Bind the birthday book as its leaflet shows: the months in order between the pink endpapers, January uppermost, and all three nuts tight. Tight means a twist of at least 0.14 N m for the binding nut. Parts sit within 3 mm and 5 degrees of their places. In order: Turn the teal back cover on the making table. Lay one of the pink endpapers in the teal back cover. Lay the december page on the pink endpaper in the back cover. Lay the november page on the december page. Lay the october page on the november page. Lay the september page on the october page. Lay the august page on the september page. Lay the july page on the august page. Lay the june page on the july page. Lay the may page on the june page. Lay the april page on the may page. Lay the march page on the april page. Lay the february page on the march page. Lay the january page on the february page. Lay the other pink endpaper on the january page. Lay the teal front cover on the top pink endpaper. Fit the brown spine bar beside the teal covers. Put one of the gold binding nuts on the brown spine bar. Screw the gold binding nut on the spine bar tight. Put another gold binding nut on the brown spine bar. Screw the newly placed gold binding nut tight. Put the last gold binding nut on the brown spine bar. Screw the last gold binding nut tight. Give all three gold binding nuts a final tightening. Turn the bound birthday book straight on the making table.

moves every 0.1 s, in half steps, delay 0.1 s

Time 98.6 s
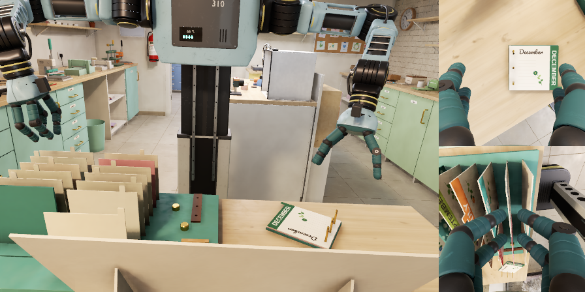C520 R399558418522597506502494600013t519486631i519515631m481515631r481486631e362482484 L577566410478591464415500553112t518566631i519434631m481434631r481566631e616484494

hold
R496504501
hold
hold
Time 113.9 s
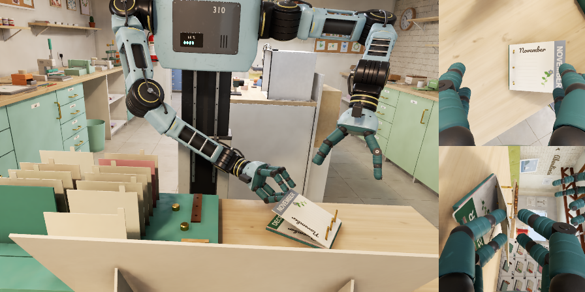C520 R550595432574511434511401496013t519485631i519515631m481514631r481486631e448542463 L577566410478591464415500553112t518566631i519434631m481434631r481566631e616487495

R472498517
R465496521
R455492524498498501500
R445482524497494503500
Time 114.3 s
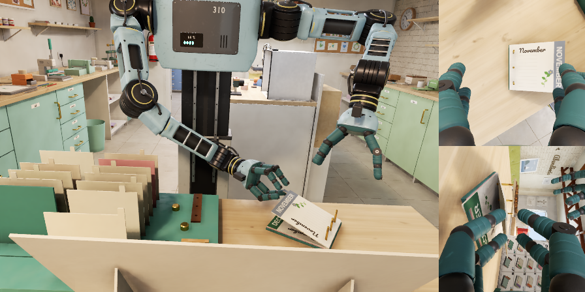C520 R546595434574511434511401496013t519485631i519515631m481514631r481486631e444543462 L577566410478591464415500553112t518566631i519434631m481434631r481566631e616487495

R445478519495492506500
R462482512
hold
R492496502
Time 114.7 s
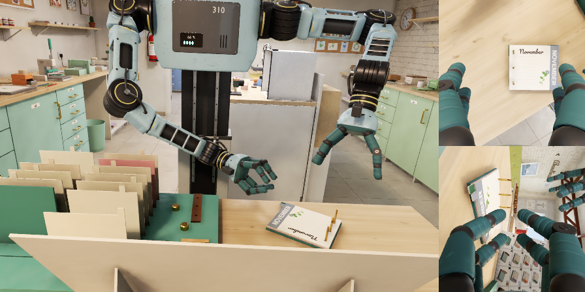C520 R537592437576512436514401497013t519485631i519515631m481514631r481486631e434542459 L577566410478591464415500553112t518566631i519434631m481434631r481566631e616487495

hold
hold
R477472493494490508500e466478465
R457446482489478518500
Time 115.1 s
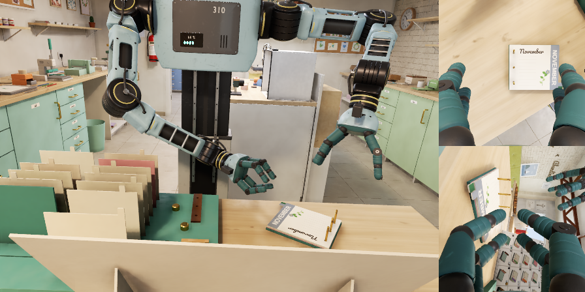C520 R537592437576512436514401498013t519485631i519515631m481514631r481486631e433542458 L577566410478591464415500553112t518566631i519434631m481434631r481566631e616487495

R438424475485470526500
R433416473484466528500e402406422
R432410475484466528500
R432408477484466528500
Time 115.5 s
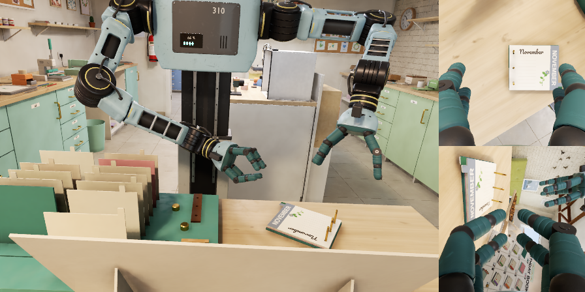C520 R528580433583519448528404509013t519485631i519515631m481514631r481486631e420532448 L577566410478591464415500553112t518566631i519434631m481434631r481566631e616487495

R434406477484464528500e417372448
R432408475482464529500
R431410473482464529500
R430414471484464528500e434356489
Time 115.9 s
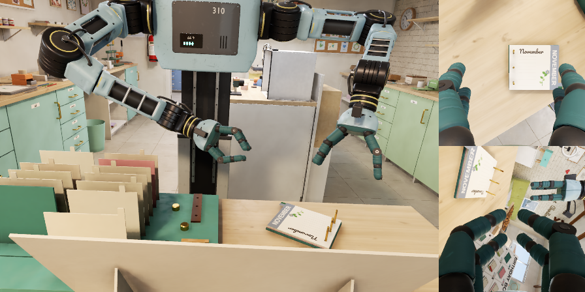C520 R517566429588530463540412524013t519485631i519515631m481514631r481486631e405512438 L577566410478591464415500553112t518566631i519434631m481434631r481566631e616487496

R433418473484464528500
R433424475484464528500
R433434475484464530500
R433446473484464530500
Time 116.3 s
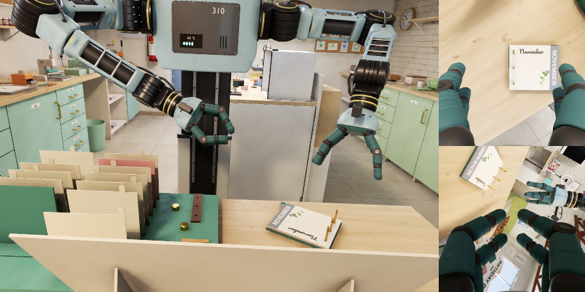C520 R506553425588541477547422541013t519485631i519515631m481514631r481486631e395489438 L577566410478591464415500553112t518566631i519434631m481434631r481566631e616487496

R430458471482464531500
R430470470482466531500
R430480470484466530500
R429488468484466530500
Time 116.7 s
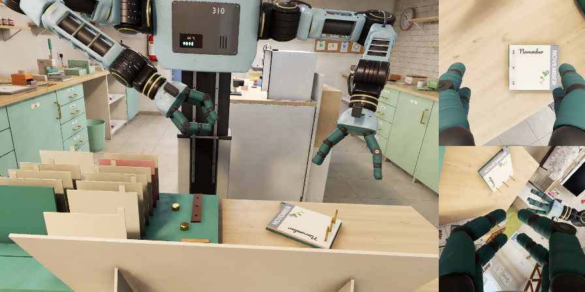C520 R496547421584553488549433556013t519485631i519515631m481514631r481486631e387478444 L577566410478591464415500553112t518566631i519434631m481434631r481566631e616487496

R430496470485464532500
R428500470483464533500
R430502471483464533500
R430502471484466530500
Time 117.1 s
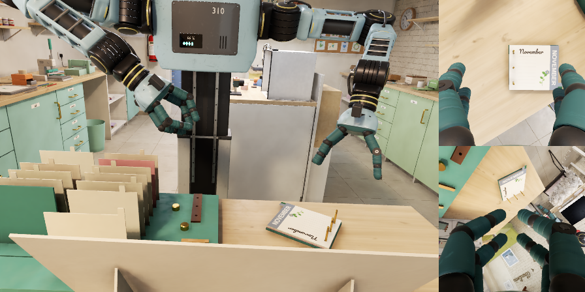C520 R483547415574567500546450573013t519485631i519515631m481514631r481486631e382475448 L577566410478591464415500553112t518566631i519434631m481434631r481566631e616487496

R430500471484466530500
R431498473484466530500
R431498473483464533500
R433498473483464533500
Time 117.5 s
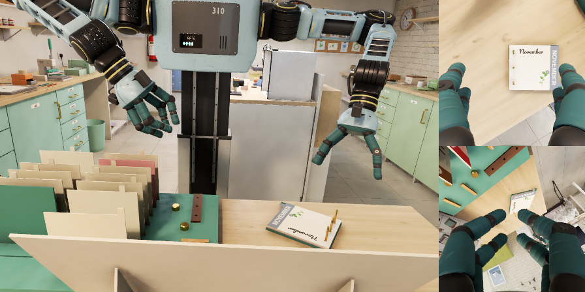C520 R471547410561579506538464585013t519485631i519515631m481514631r481486631e381473449 L577566410478591464415500553112t518566631i519434631m481434631r481566631e616487496

R432498471483464533500
R430500471485466532500
R431504473485466532500
R432512475484466530500e505502494
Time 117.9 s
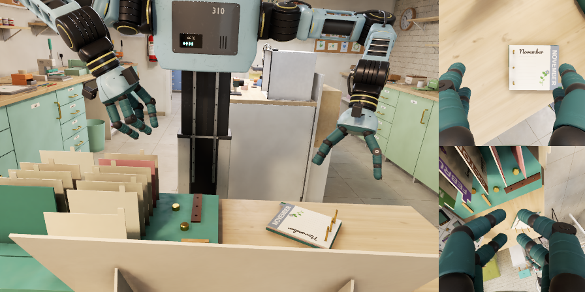C520 R460547405545589509525478594013t519485631i519515631m481514631r481486631e383471449 L577566410478591464415500553112t518566631i519434631m481434631r481566631e616487496

R435528478484466530500
R438542482484468528500
R443552484485472526500e505520490
R450554488488476523500e501528491
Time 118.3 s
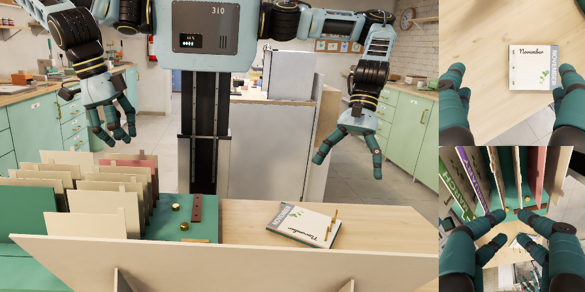C520 R449552401529595507509490599013t519485631i519515631m481514631r481486631e383471448 L577566410478591464415500553112t518566631i519434631m481434631r481566631e616487496

R460550492491482518500
R467540494492486515500
R479526498
hold
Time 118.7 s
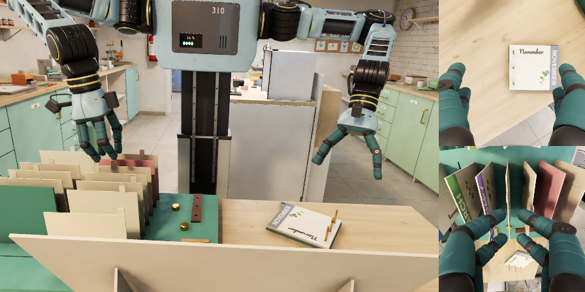C520 R442560399519598505499495600013t519485631i519515631m481514631r481486631e383475447 L577566410478591464415500553112t518566631i519434631m481434631r481566631e616487496

R496504501499498503500
hold
hold
hold
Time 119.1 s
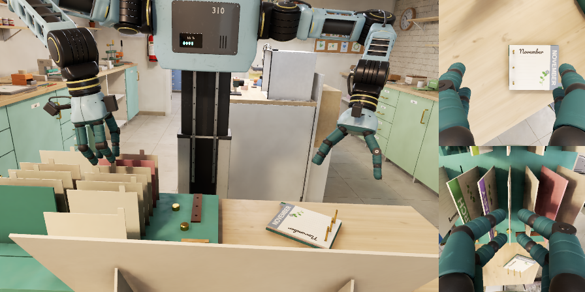C520 R442561399517598504498496600013t519485631i519515631m481514631r481486631e384475447 L577566410478591464415500553112t518566631i519434631m481434631r481566631e616487496

R501504502
R501512504
R503520503
R503526503
R503530503
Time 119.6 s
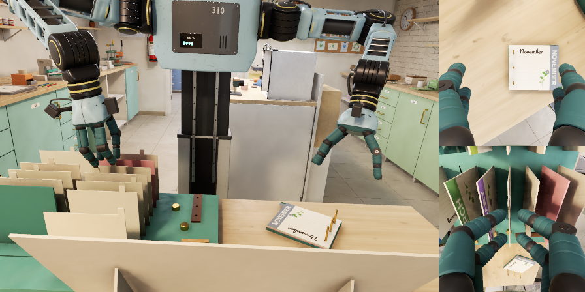C520 R442563399517598505498496600013t519485631i519515631m481514631r481486631e384476446 L577566410478591464415500553112t518566631i519434631m481434631r481566631e616487496

R503534503
R501532504
R501528502
R499524503
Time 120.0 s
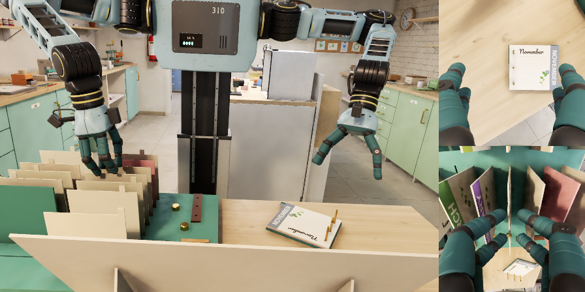C520 R443568399517598505498496600013t519485631i519515631m481514631r481486631e385478445 L577566410478591464415500553112t518566631i519434631m481434631r481566631e616487496

R499518503
Re498514501
hold
R499502503
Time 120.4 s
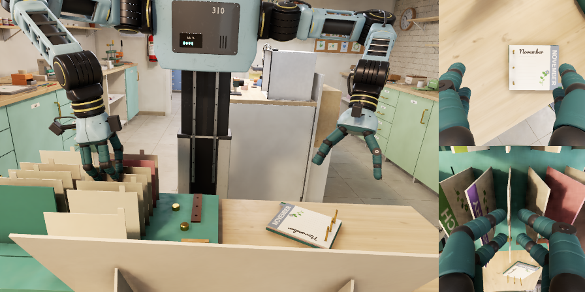C520 R443572399517598505498496600013t519485631i519515631m481514631r481486631e386480444 L577566410478591464415500553112t518566631i519434631m481434631r481566631e616487496

hold
hold
hold
Rt500506500i500495500m500495500r500505500
hold
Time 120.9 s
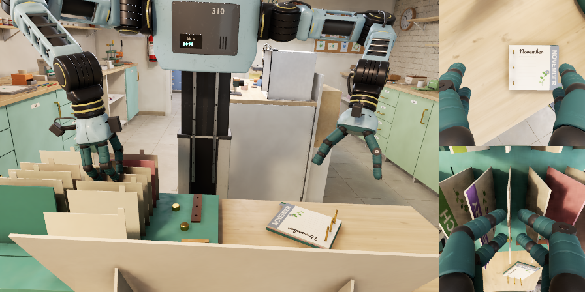C520 R443572399517598504498496600013t519485631i519515631m481514631r481486631e386481444 L577566410478591464415500553112t518566631i519434631m481434631r481566631e616488496

Rt500506500i500495500r500505500
Rt500506500i500495500m500495500r500506500
Ri500495500m500495500r500505500
Rt500501500i500495500m500495500r500504500
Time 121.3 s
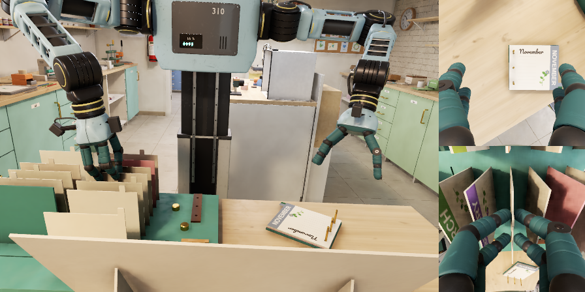C520 R443572399517598504498496600001t519493632i519509631m481509631r481492631e386481444 L577566410478591464415500553112t518566631i519434631m481434631r481566631e616488496

Rt500506496i500492496m500492496r500508496
Rt500515491i500480488m500480488r500521487
Rt500523486i500470479m500470479r500531478
Rt500523486i500468477m500468477r500532476
Rr500531477
hold
R499494503
R501476502
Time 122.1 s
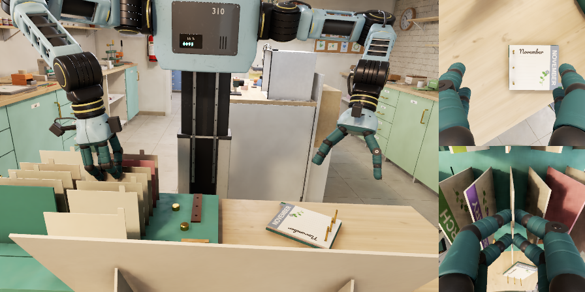C520 R443572399517598504498496600000t519495630i519507630m481507630r481495630e386481444 L577566410478591464415500553112t518566631i519434631m481434631r481566631e616488496

R500454500
R499426498
R499406498
R499382498
